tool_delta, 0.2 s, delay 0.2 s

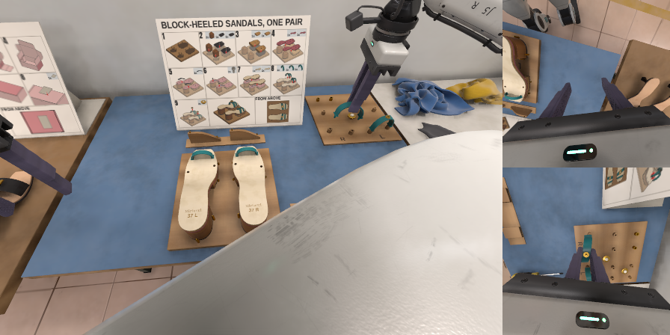R 282 338 450, 0 100 0, 12 0 99, 19. L -374 303 152, 0 100 0, -89 0 -46, 76. Head -31 55. Camera 461, 0 82 58, 100 0 0

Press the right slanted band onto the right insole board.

R566459478500500500481 L500500500 E501500
